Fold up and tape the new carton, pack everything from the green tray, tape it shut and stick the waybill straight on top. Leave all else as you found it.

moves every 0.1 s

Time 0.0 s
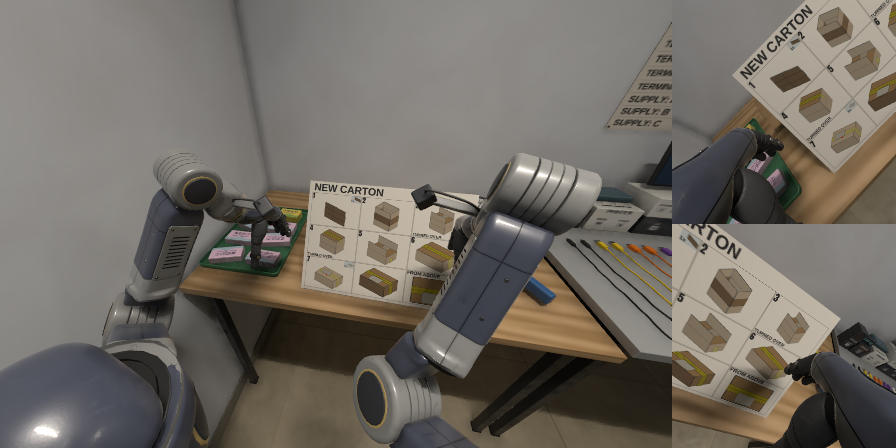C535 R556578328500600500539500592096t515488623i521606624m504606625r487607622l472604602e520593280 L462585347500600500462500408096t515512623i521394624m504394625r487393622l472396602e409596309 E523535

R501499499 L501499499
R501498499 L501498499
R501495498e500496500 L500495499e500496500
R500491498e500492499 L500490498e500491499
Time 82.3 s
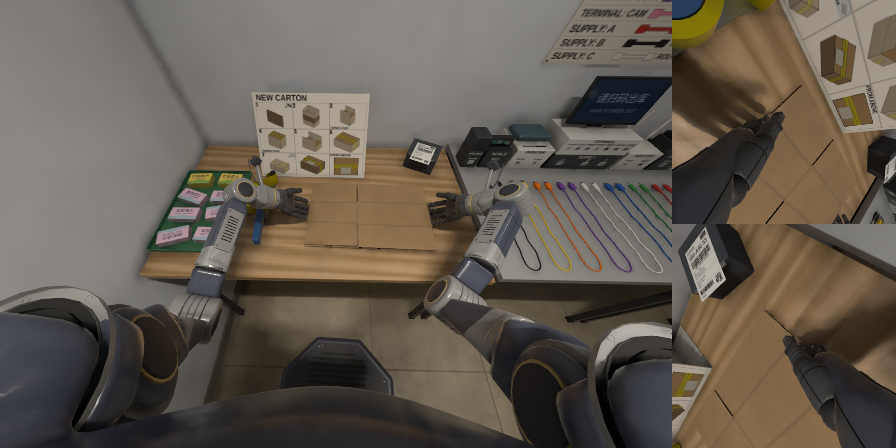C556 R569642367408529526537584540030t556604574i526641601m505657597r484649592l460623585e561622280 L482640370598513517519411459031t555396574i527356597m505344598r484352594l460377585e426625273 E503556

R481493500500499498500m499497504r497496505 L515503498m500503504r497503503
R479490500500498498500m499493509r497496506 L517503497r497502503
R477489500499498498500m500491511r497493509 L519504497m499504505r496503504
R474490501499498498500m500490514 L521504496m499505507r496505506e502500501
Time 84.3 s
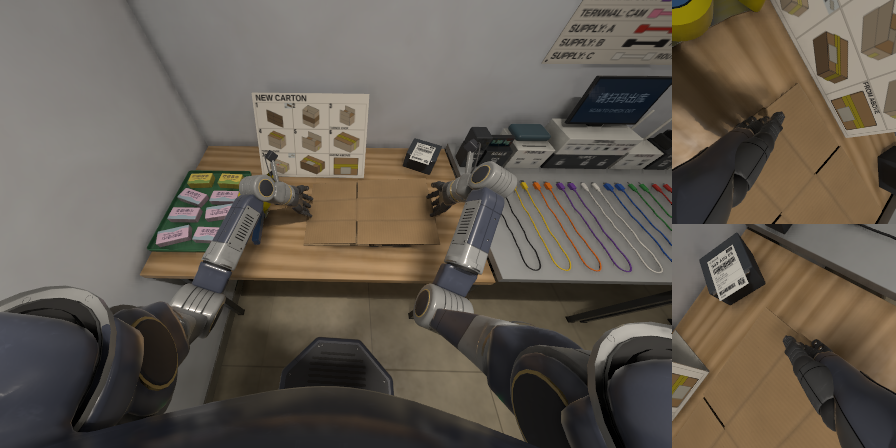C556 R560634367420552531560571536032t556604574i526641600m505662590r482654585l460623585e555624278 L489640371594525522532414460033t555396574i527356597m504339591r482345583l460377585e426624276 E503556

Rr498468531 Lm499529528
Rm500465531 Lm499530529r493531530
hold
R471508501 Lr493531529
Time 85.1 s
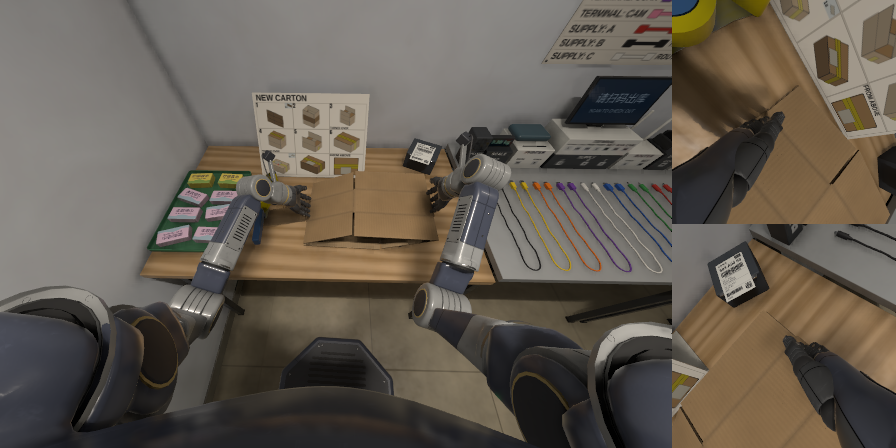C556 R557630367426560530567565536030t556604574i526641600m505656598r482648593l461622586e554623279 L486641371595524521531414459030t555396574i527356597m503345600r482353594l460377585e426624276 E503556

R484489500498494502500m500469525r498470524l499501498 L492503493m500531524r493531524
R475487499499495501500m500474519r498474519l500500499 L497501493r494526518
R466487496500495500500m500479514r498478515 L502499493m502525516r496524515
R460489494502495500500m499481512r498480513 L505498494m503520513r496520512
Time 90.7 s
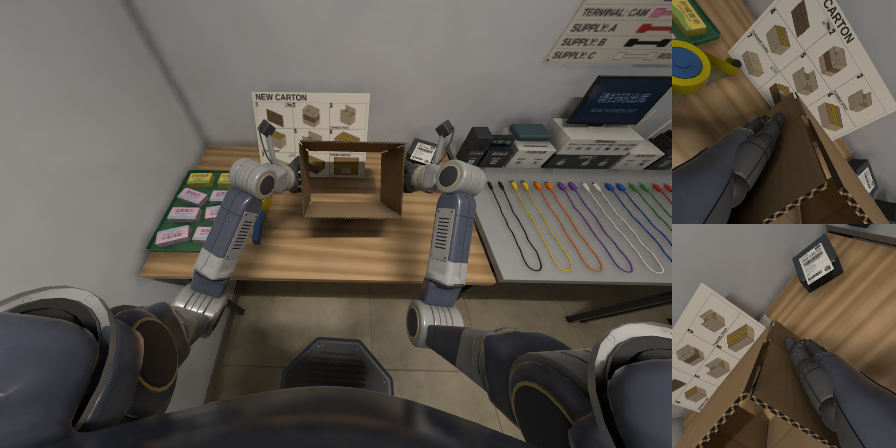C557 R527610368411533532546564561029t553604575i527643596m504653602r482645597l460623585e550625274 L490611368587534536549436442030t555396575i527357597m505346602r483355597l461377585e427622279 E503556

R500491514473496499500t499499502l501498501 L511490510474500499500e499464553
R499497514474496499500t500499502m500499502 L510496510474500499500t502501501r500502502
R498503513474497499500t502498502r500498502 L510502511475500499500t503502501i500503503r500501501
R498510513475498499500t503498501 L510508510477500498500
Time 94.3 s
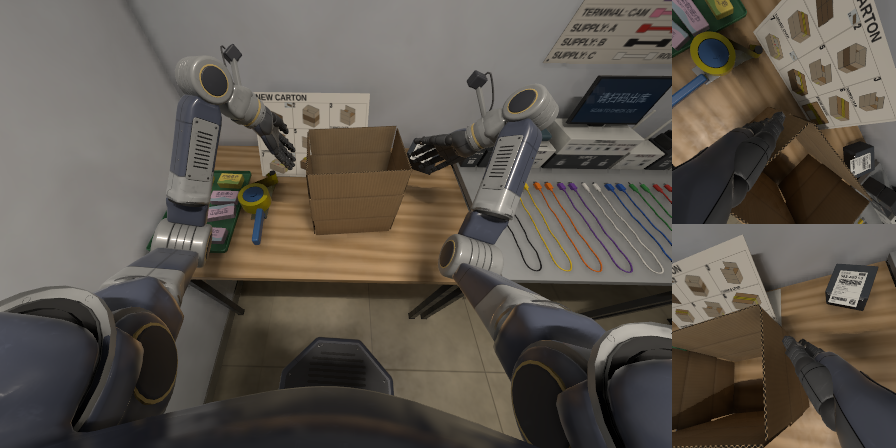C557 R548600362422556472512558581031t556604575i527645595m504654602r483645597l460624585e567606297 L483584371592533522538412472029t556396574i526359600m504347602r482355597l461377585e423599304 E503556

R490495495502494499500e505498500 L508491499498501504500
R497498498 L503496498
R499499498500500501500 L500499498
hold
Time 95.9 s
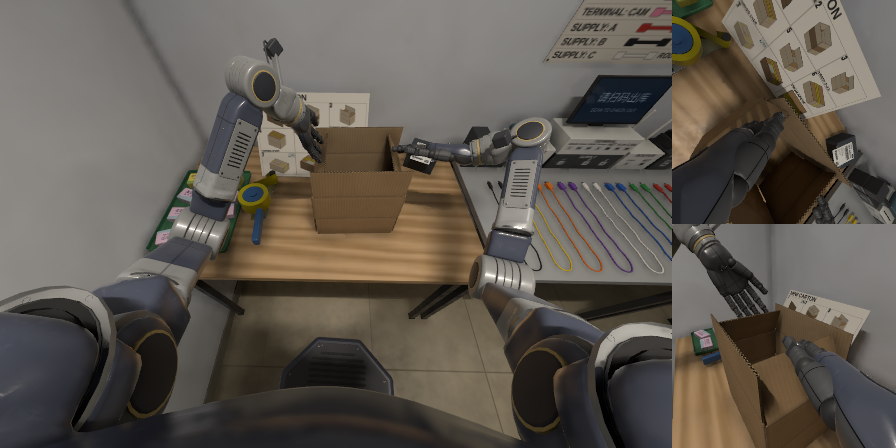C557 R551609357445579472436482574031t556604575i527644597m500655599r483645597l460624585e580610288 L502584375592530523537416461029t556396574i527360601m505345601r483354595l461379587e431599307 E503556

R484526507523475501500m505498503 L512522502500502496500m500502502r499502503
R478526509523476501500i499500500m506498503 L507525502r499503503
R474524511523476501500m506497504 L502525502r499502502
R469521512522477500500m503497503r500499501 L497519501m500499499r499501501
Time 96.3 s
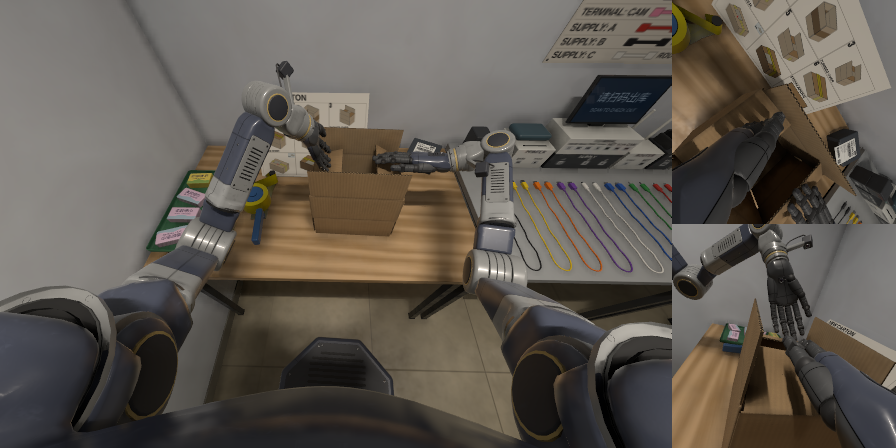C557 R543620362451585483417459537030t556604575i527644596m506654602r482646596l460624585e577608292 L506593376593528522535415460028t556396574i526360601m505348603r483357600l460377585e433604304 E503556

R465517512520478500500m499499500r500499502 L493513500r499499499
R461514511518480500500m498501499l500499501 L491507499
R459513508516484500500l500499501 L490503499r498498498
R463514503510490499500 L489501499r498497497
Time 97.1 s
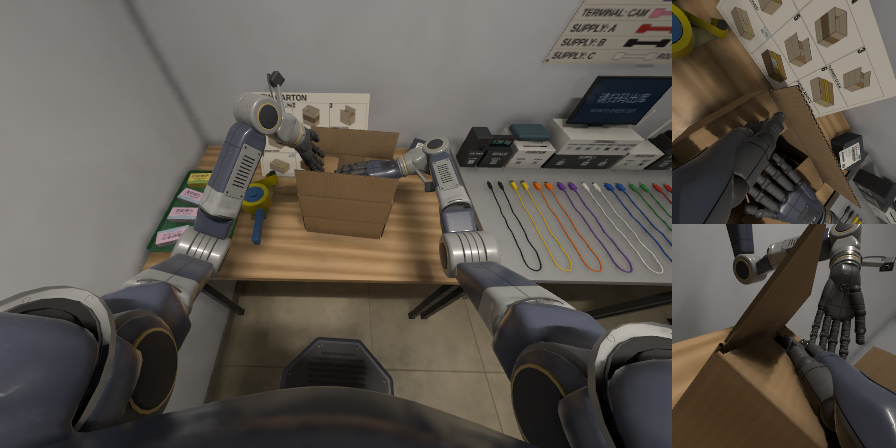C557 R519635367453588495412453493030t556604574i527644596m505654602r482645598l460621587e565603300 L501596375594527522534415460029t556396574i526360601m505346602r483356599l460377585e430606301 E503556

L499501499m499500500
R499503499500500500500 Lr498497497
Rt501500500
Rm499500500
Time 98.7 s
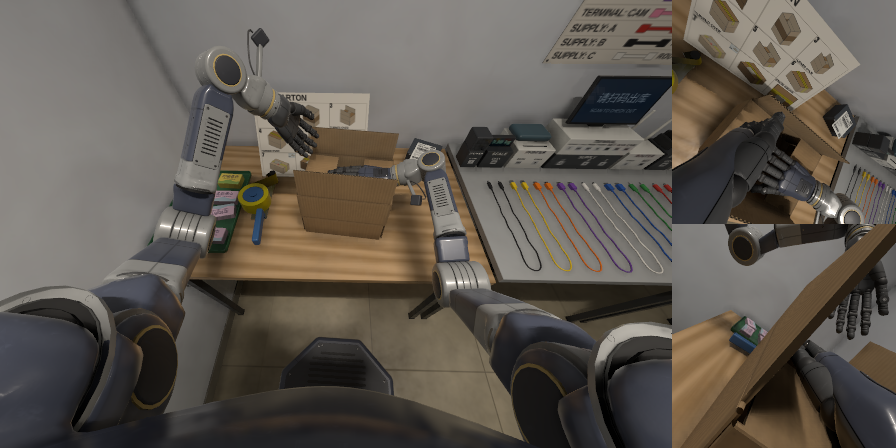C557 R512635364453588505412453508030t556604574i527644596m504655601r482646597l461621587e564615289 L493579370594531488518421441028t556396574i526359601m504347602r482354595l460377585e425594308 E503556

Rt499500499i500499502m500499500 L497471503514531505500r501501502
Ri499498502r500499501 L499485514516533505500
Rt498500500m500498501r500500501 L501498523517534505500
Rt500499500m500498502 L500508524515530504500
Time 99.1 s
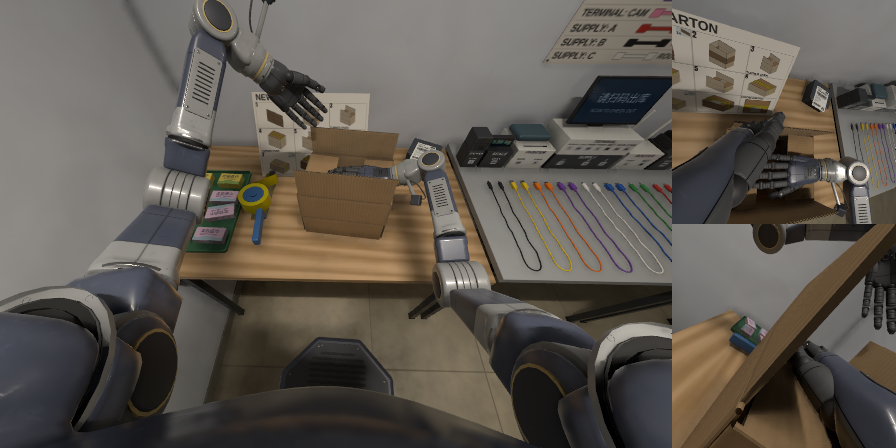C557 R512635364453588505412453508030t554604574i527644596m504654600r482645596l461621587e564615288 L491572375576544453489437423028t556396574i526359601m504347602r483355597l460377585e429577316 E503556

R500504499r500499501 L500512521513525504500
R501505499t502500500i499498502 L499516517512521503500
R501508499t501500500i499498503m500498502 L498522511510518503500
R501511499t502500500i499498503 L501527505507514503500
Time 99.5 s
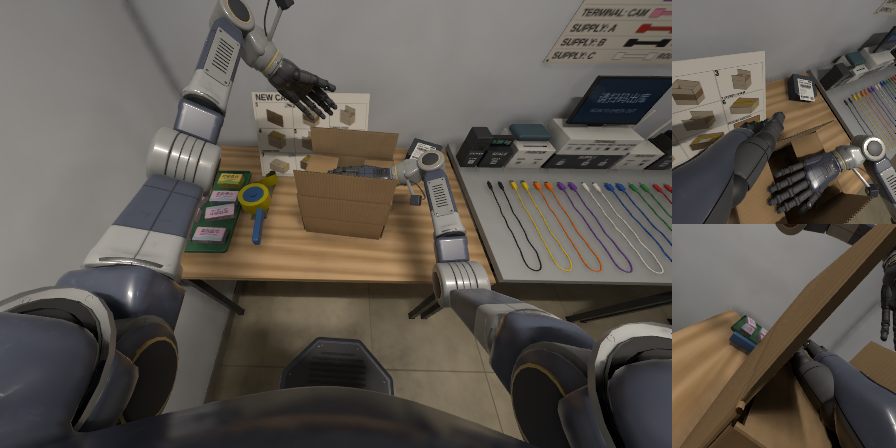C557 R512635364454589505412454508030t555604574i527644596m504654601r483645597l461622587e563615289 L490579382555556439464450421028t556396574i526359601m504347602r483355597l460377585e439563320 E503556

Rt499501500m500498503r500499502 L515524502504507502500
R500510498m500499502r500500501 L524519499
Rt500500501m500498503 L517509491502501501500
Rt500500501m500499502 L505501484502501501500
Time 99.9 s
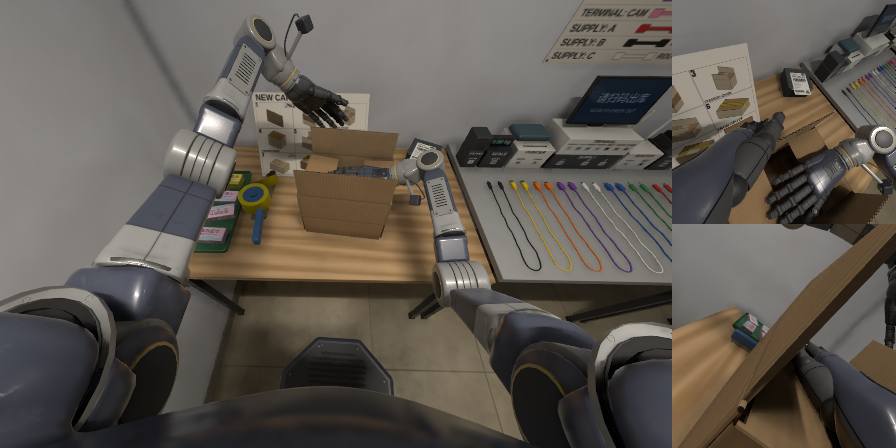C557 R513636365456590506411456508029t554604574i527643597m505654601r483645598l461622587e563615289 L497587381549560437459452422028t556396574i526359600m504347602r483355597l460377585e442567321 E503556

Rt501499500 L498500479502502501500e482523495
Rt501500500 L496503477502503501500e481522493
Rt501500500m500499501 L494507475503504502500l501501501
Ri499499501m500498502 L492510474504505503500l500501502
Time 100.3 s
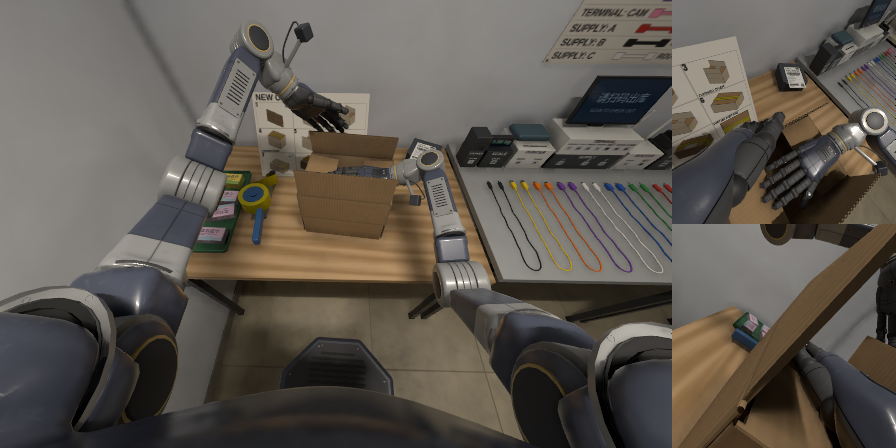C556 R513636364456590506411456508030t557604574i527643597m505654602r483645598l461622587e563615289 L495588372545564438457455422028t556396574i526359600m504347602r483355597l461375582e434577317 E503556

Rt501500500 L489515474503505503500l500503504
L487520476503505503500
L485523480502504503500r500500499l497504505
Rt498501500m498498502 L485523485501504503500r499500500l497505506
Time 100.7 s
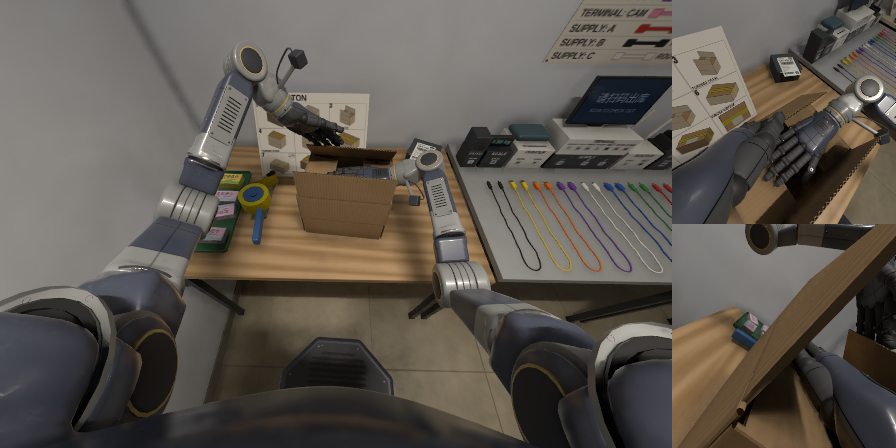C556 R512636365456590506411456508030t558603574i527643597m505654601r483645598l461622587e563615289 L490596362537571440452460422028t556396574i526359600m504347602r484354596l464374582e428588312 E503556

Rt496501500 L489518491500503503500r498501501
R501506499 L493512496499501502500r497502503l496505506
R501498499t499500500 Lr497503503l495505505
R507490497m498498503e506499500 L497504500l494503503
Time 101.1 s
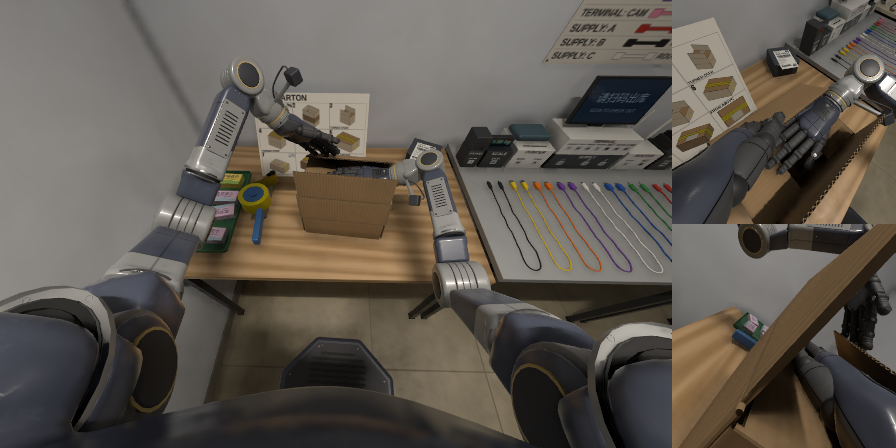C556 R512635364456590505411455508029t554604574i526643597m504654601r483645598l461622587e563615289 L487600359534573441449461423028t556396574i526359600m504347602r484354596l463377586e426591310 E503556

R526488494i500499501e514499497 Lr497503502l494503502
R548492490499501501500t501500500 Lr497502502l493503502
R567495487499502499500t501500500i501500500m500498502 Lr497502503
R578494484499505497500i501501499m501501499 L499504498r497501502
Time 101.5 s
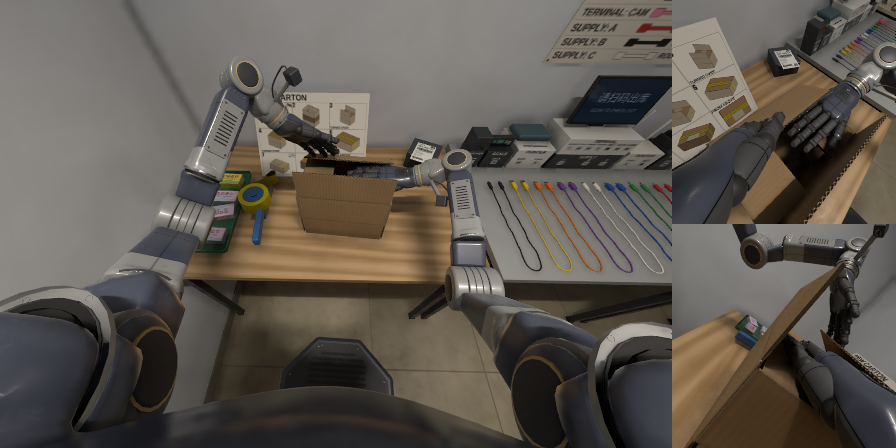C557 R531632360455589505411455510028t555604574i526642598m503652604r483645598l460622586e571616285 L487600359534574441450461423028t556396574i526359600m504347602r482355597l460378587e425591309 E503556

R582491480499509496500 L498506498498499502500l496502501
R577488476499512496500m501501498 L496509498498500502500
R563487473498513495500m501500499 L495512497498500501500r498501501l496501500
R546487470498514495500 L494515497498500501500l497501500
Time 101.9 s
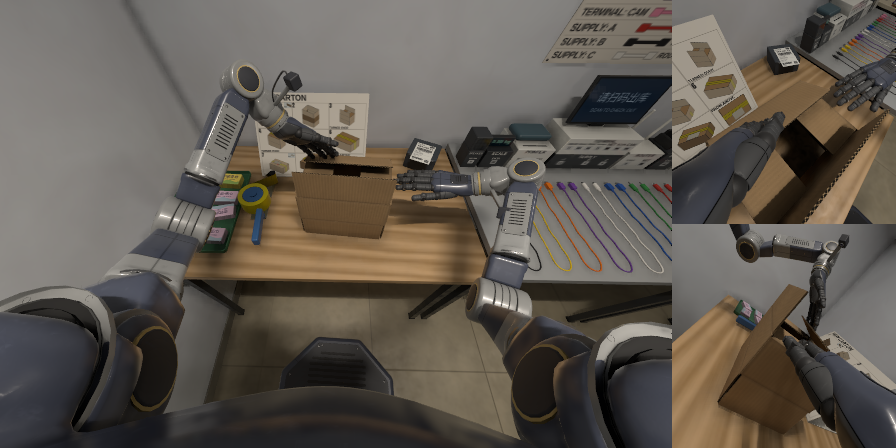C557 R563628351462592511412460525029t556604574i527643597m504653603r483645598l460622586e580618277 L486602358532575442450461423028t556396574i526359600m504347602r483355598l458379587e424593308 E503556

R521486460497515495500 L493516500499501502500r497501500
R500484451497516495500 L494517502l499501500
R490483447497518495500 L494516502498500501500r494501501l499501501
R484481445496520495500 L495515502499500502500r493502502
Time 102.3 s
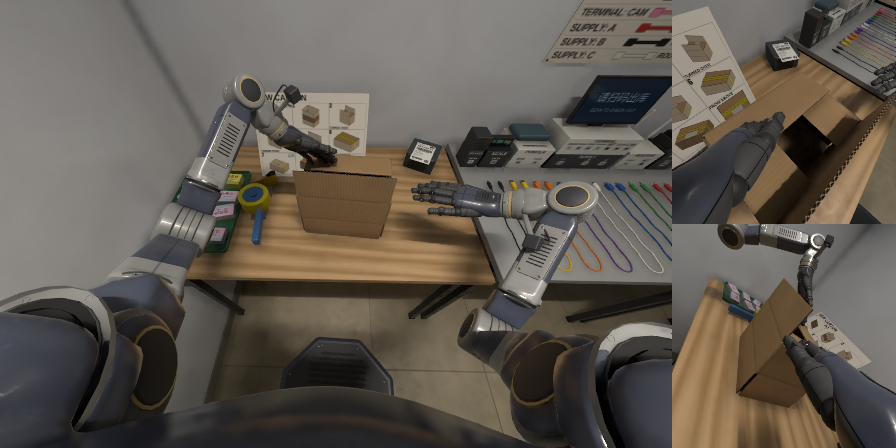C557 R568621332472595517419467548029t556604574i527643597m504653602r483645598l460622586e574627262 L485608359530576442448462424028t556396574i526359600m504347602r487355597l457380587e424595307 E503556

R484484454496517496500 L496513502l500500501
R491492476498509498500 Lr492502502l503498498
Ll502498499
R500500501499500500500 Ll502497498
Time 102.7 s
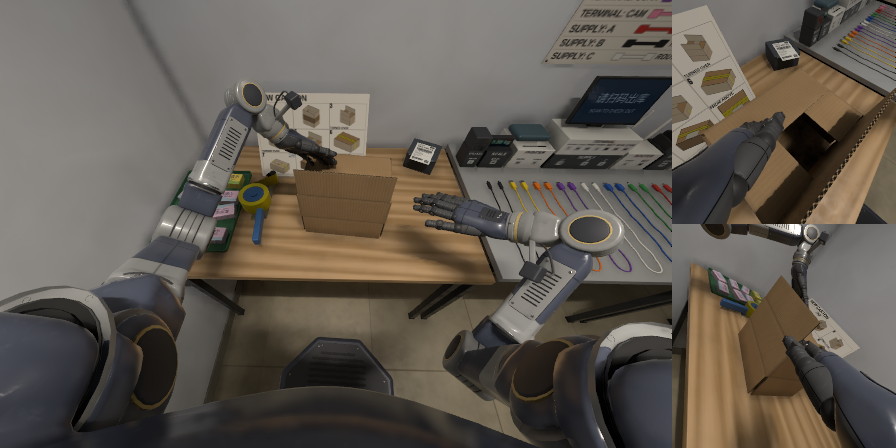C556 R565617320479596518426472562029t556604574i527643597m505653602r483645598l460622586e568631255 L484610360529577443447464423028t556396574i526359600m504347602r488354595l459378586e425596307 E503556

Lr490504504l501499499
hold
Lr489505505l500499498
R486497497499502499500 Ll500498498
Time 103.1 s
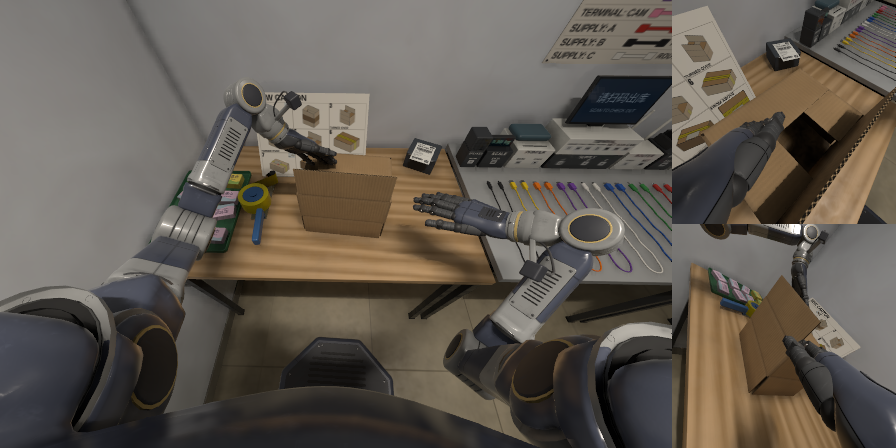C556 R565617320479596518426472562029t556604574i527643597m505653602r483645598l460622586e568631255 L484610360530577444447464423029t556396574i526359600m504347601r487353595l460379588e424596307 E503556

R459492492498508498500 Lr488505505
R437488489498513498500 Lr487505505
R427485490498514498500 Lr487505506l500498498
R421486495499514498500 Lr486506506
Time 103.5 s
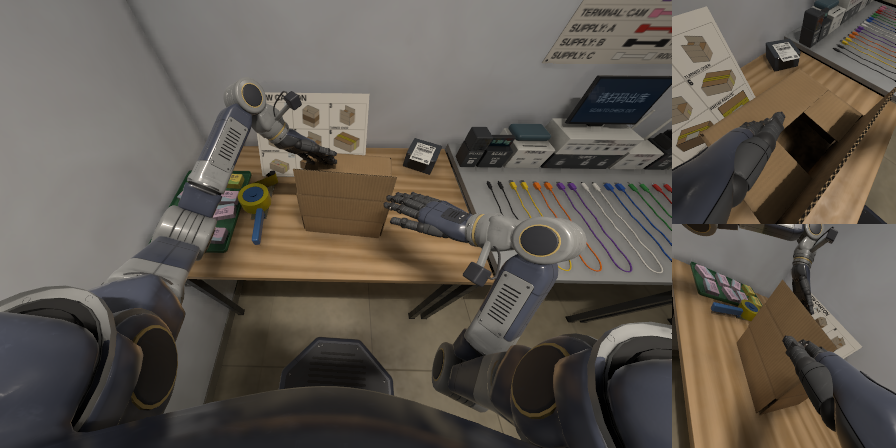C556 R541613316485597517437477574029t556604574i527643597m505653602r483645598l460622586e560633250 L484610360529577444447464423029t556396574i526359600m504347601r486353595l460377585e424596307 E503556

R416490502500514500500 Lr486507507
R415494510501513502500 L498506501r485506505
R419498516502511502500e497491544 L498509501r484506505
R436500519502509501500 L498510500e499498501
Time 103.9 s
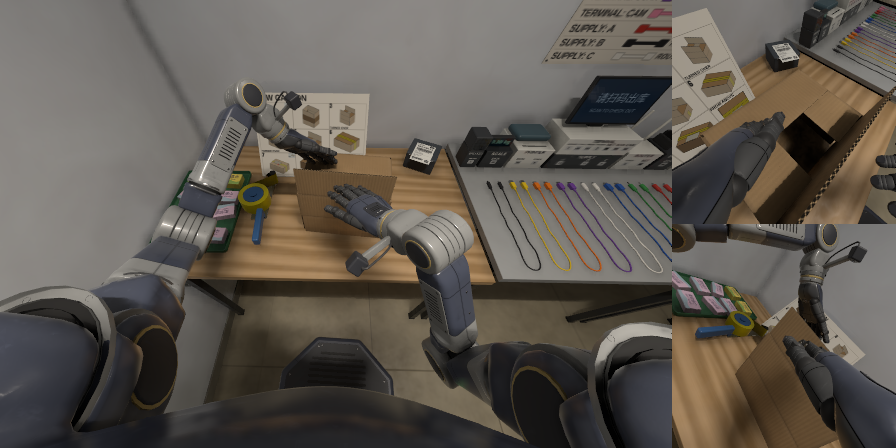C556 R505610320488597520452477585029t556604574i527643597m505653602r483645598l460622586e558630262 L485610360530578444447465423029t556396574i526359600m504347601r485353595l460376585e424596307 E503556

R465499521501507500500 L498510500r484507505
R488498521500505500500
R500498521 L498508500r483508507
R503501520 Lr483511509
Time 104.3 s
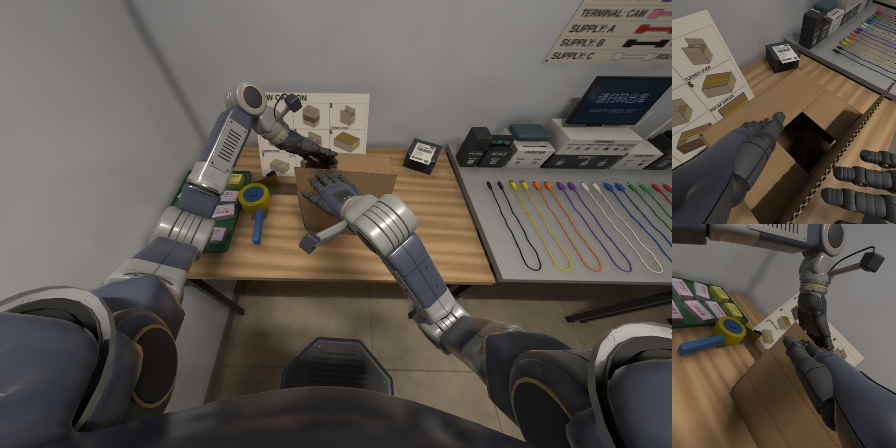C556 R496609328490597522459476588029t556604574i527643597m505653602r483644598l460622586e556626273 L485611360530578445447466423029t556396574i526359600m504347601r484352593l460376585e424596306 E503556

R504504521r499499500
R504507521500501500500 Lr484512511
R504510520r497500499 Lr485515513
R504514519 Lr486516515
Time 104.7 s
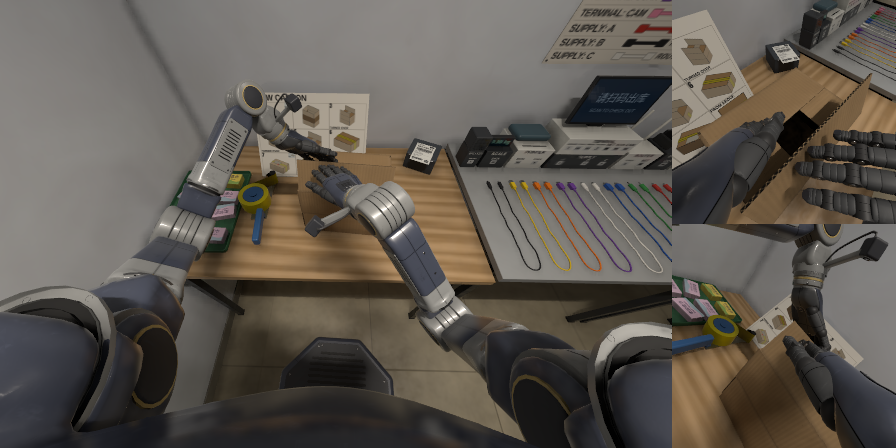C556 R497611337489597523459475588029t556604574i527643597m505653602r485645597l460622586e557626273 L485611360530578445447466423029t556396574i526359600m504347601r481350591l460376585e424596307 E503556

R504517518r496499501 Lr487517516
R504519515r495499501 Li500499499r488517516
R504519512 Lr488518516
R504515508r495498502 Lr488516515
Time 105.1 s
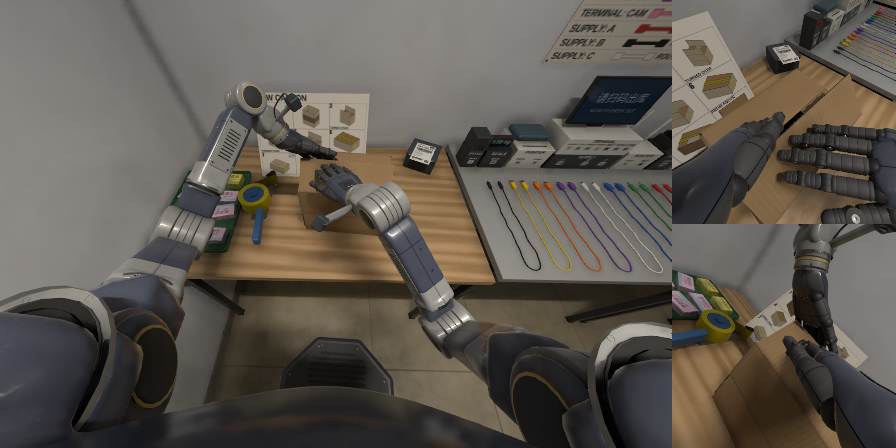C556 R498618343489597524459474587030t556604574i527643597m505655599r483647594l460622586e558627270 L485610360530579446447467422029t556396574i526358599m504347601r481352593l460376585e424596307 E503556

R503509505m499498503r495498502 Li500499498r489517515
Lr489517515
Rm498497504r496498503 Lr489518516
Rm498496505 Li500500499r490519516
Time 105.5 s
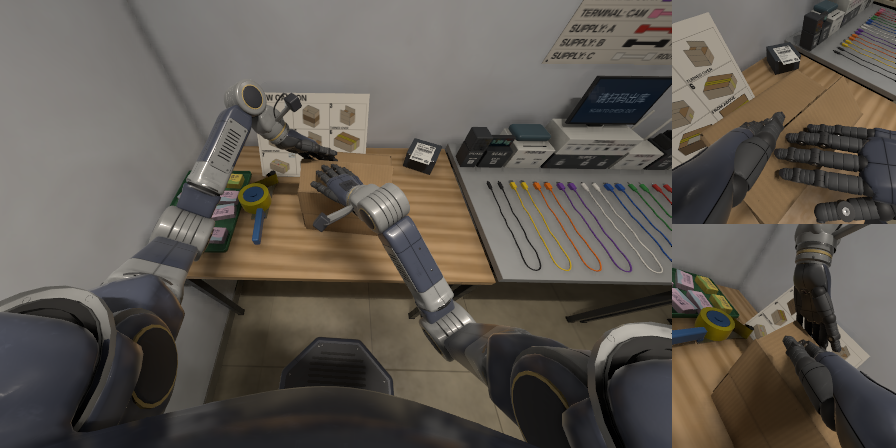C556 R498619344489597524459474587030t556604574i527643597m505655600r482647594l460623586e558628269 L485610361530579446447467422028t556396574i526359601m504347601r481353595l460376585e424596307 E503556

R507503507499503501500r497497504 L497508498r490519516
R520502521504505502500r497496505 L497506497i500499499r490519516
R527504531507507503500m496498503 L498505497i501496495
R523510532507507504500 L498504498r490518515
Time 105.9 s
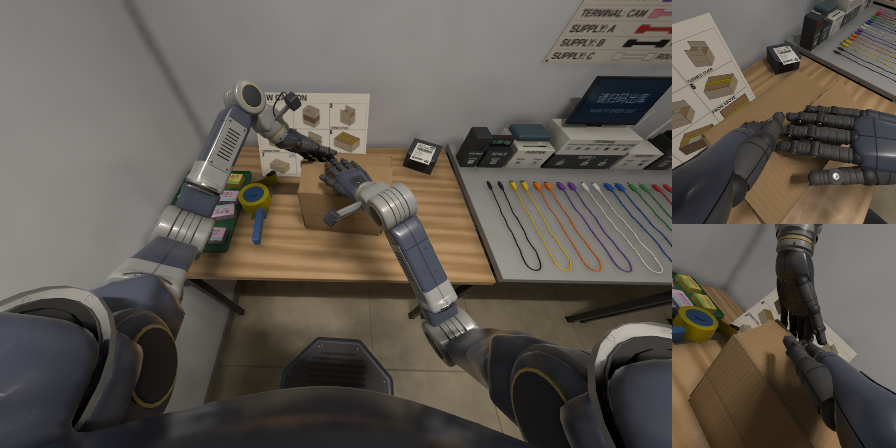C556 R505619352487594532464466587030t556604574i528644597m505654602r479644599l460623586e560629266 L485609360530579446447467422028t556396574i526360601m504347601r481356599l460376585e424596307 E503556

R515519525505506503500i499500500m497497503r502500500
R509526515503505502500i497498502m500502497r503502498 Li500497496r490515512
R505531507501503501500m501501499
R503532503500502500500i498498503m502502498 Lr490513509
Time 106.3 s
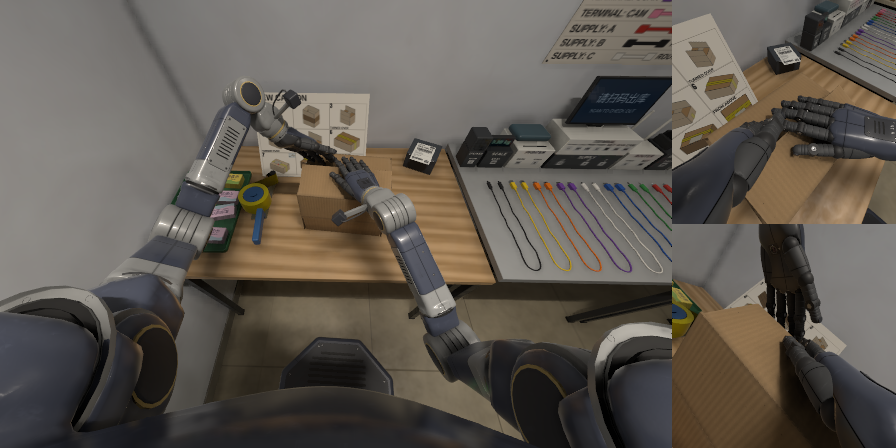C556 R509628360486591539470458586030t556604574i527645595m503653602r481645597l461624585e559631260 L485609360530579446447466422028t556396574i526359600m504347601r483362604l460376585e424596307 E503556

R502527501i498498503r501501498 Li501497496r489512508
R501516500i499498503m501497503r501502497l499500499 L499509499r489510507
Ri499498502m500499500r500501499l499501498 Lr489509506
Rm500496504r500500499l499501499 Lr489507505
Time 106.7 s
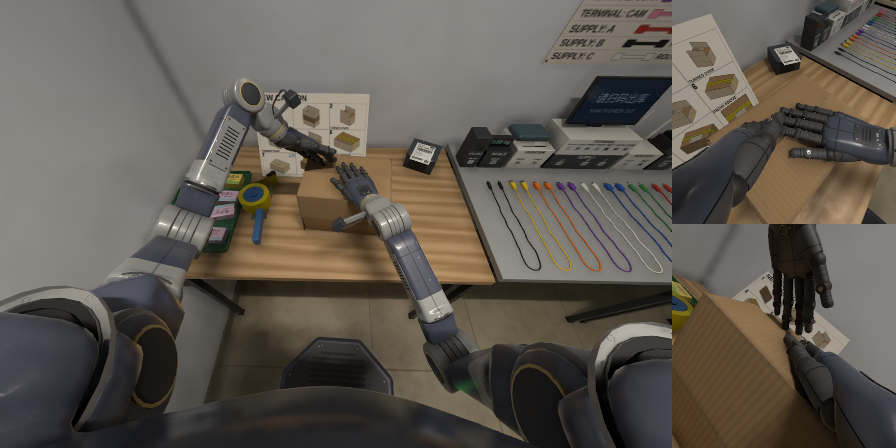C556 R509633360486590541471457586029t556605573i526644597m505653602r482645597l460622586e559632257 L484609360530579446447466422028t556396574i526359600m504347601r483363605l460376585e424596307 E503556

Rt499499502i500499501m500500499 Lr489506504
Ri500498501m500496504r500500499 L499506499r489505503
Rt499499503m500500498r500500501l500502497 L499499500r488503501
Rm500500498l500501498 L499489500r488503501
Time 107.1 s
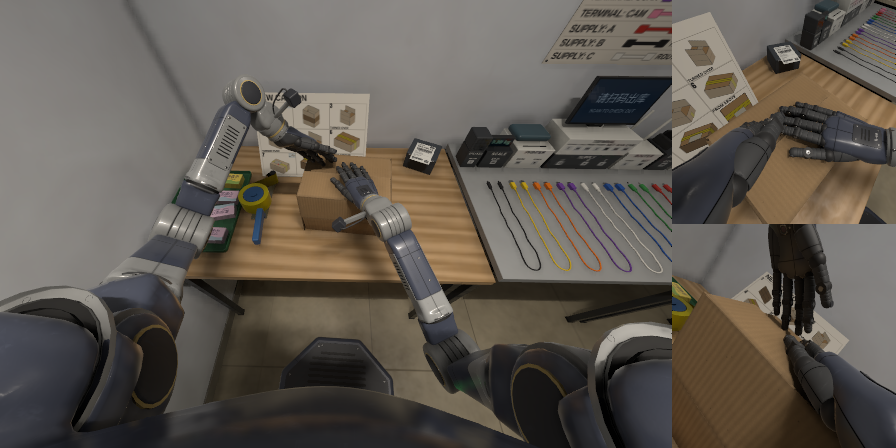C556 R509633360486590541471457585028t556604573i526643597m505653603r482646596l460624584e559632256 L484608360530578445448465422028t556396574i526359600m504347601r481362605l460376585e424595307 E503556

Ri500498503m499500498r500499501 L499478500r491501500
Rt499499503i500498502m499499498 L500471500r500495495
Ri501498503m499496501r500496504l500501498 L500471499r506492493
Rt500498503m500499498r500500499 L500478498r507493493
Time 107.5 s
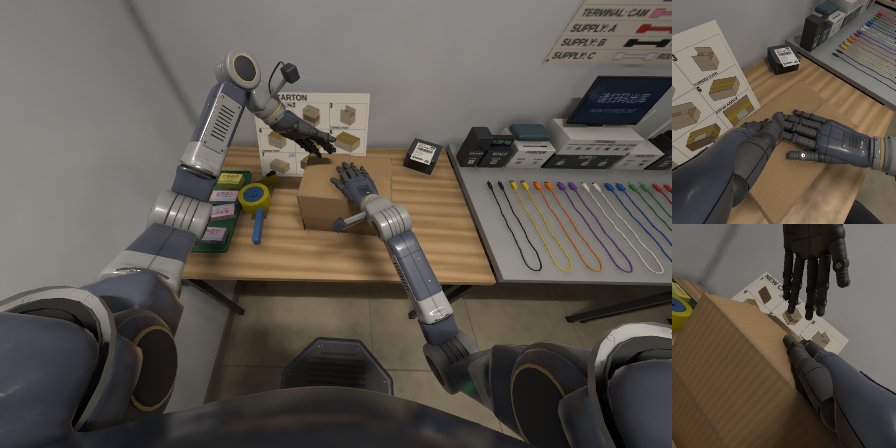C557 R509633360485590541472457585029t556604574i526643597m504653601r482644598l460622586e559632256 L484597359529576442449461423028t556396574i526359600m504347601r474360602l460376585e425588311 E503556

Ri501499502m500501497l500501498 L501489499r508496496
Rm500503496r500501498 L501497500
Rt499498503i501499501m500500502r500501498l500501498 Lr503499499
Rr500500498
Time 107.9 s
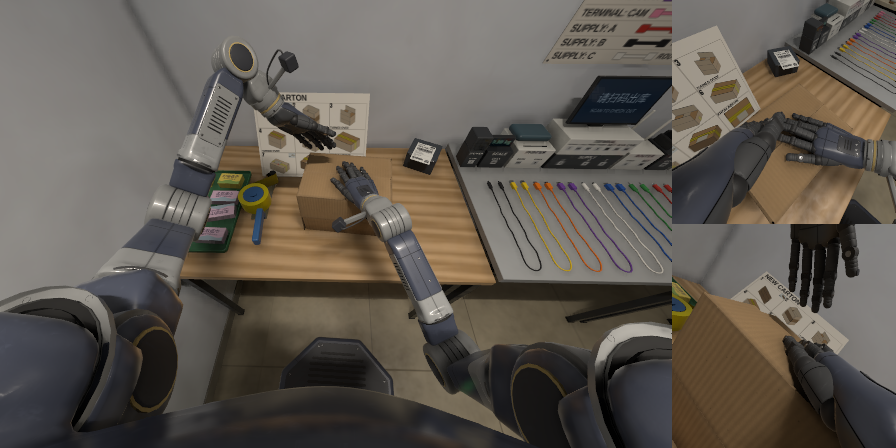C557 R509633360486590541472457586030t556604574i527643597m504654598r483645598l461622587e559632256 L484594359529576441449461424028t556396574i526359600m504347601r482356598l460376585e425587312 E503556

Rm500498505r499500497l499501497
Rt500499502m500499502
Rt501498502r500497500l499501497 L501501500
Rt501499502r500499498l500501499
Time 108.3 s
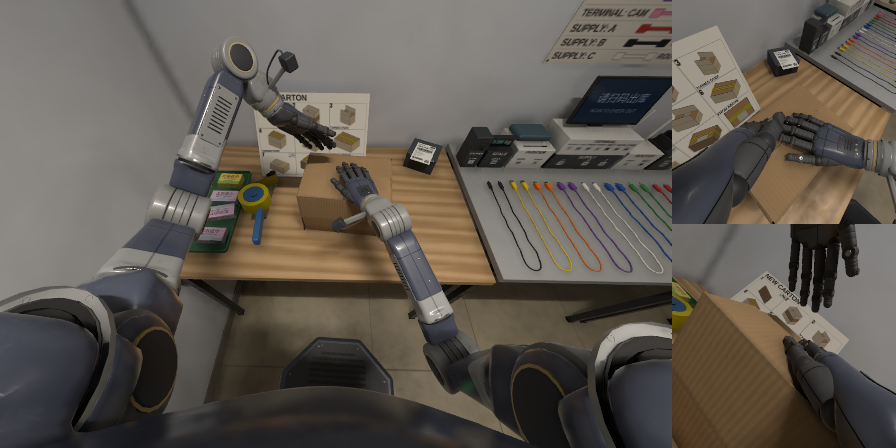C557 R509633360486590541472457586030t556603575i527644596m504654601r482644596l460623584e559632256 L484594360529576441449461424029t556396574i526359600m504347601r482355597l460376585e425587312 E503556

Rt499499502r500499500l500500501
Rt500499502m500499502r500500501
R501507498t499499502r500500502
Rt499499502r500501502 Ll499499498
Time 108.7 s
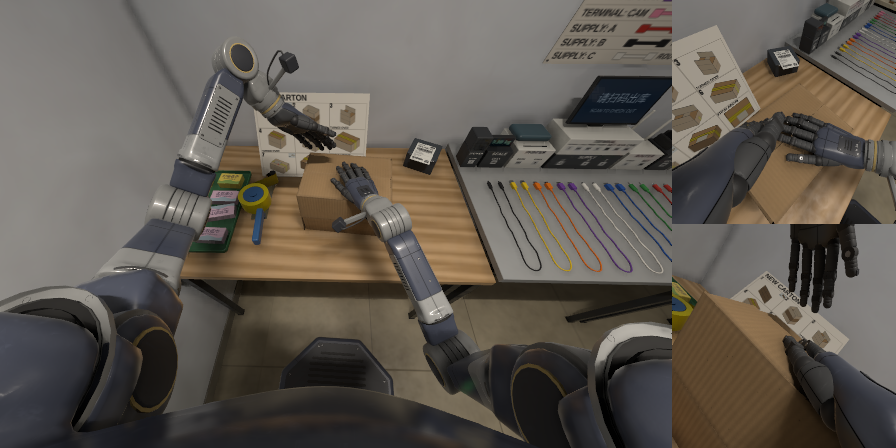C557 R509633360485590541472457586030t556604574i527644596m504655601r482645596l460623585e559632255 L484595360529576441449460424029t556396574i526359600m504347601r482355597l460376585e425587312 E503556

Rm500498502 Lt509506503i500502501m500501502
Rt498499503i500498503m500497503r500500502 Lt522529519i498512512m500511511r501504505l500499499
Lt516559537i496525519m500522517r503512511l503503504
Rm500498502 Lt485584546i496526517m500536519r504526520l507509510
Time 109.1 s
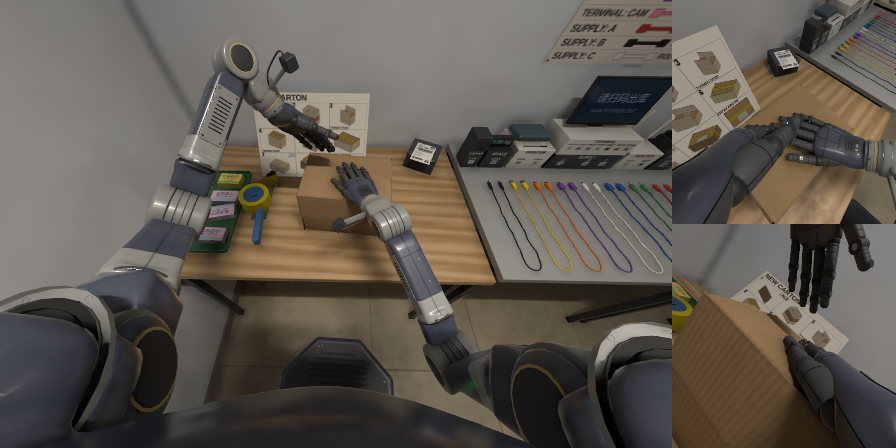C557 R509633360486590541472457586030t555604574i527644596m504654601r482646597l460623585e559632255 L484595360529576441449461424041t576421591i524372613m504358612r483360602l461377586e425587312 E503556

Rt498500502i500499501 Lt446588533i497522511m500534513r504531519l509513513
Rm501498502 Lt444562515m500524507r503523512l509514512
Rm501497503 Lt466534500r502514505l505509507
Rt499499502i501498502
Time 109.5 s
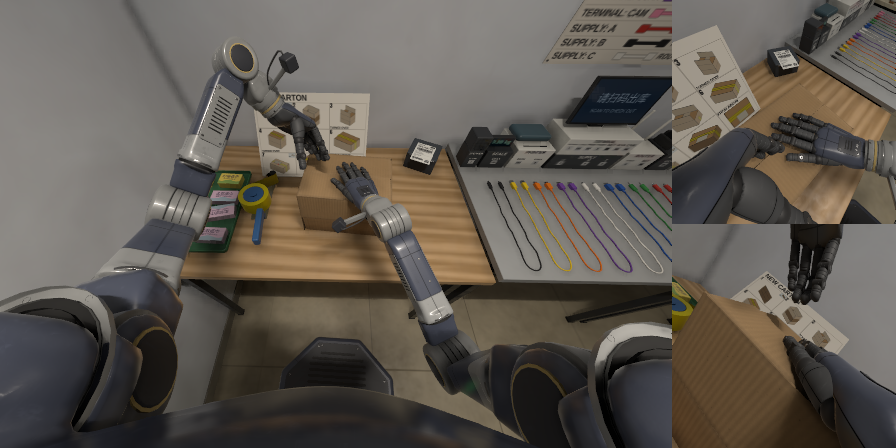C557 R509633360486590541472457586030t555604574i527644596m504654601r482646597l460623585e559632255 L484595360529576441449461424096t522508625i521398625m504392625r487391621l471393600e425587312 E503556

Rt498499502 L500500499t493497500i500501500m500505500r500506501l501505503
Rt500499502i500498503 L496502502502494500500t494489501i500509500m500512500r500512500l502510506
Rt499499502m500497504 L491506505505488500500t496488501m500512500r500512500
L485509507508482501500t499488500i500506499m500512500r500512500e482517484
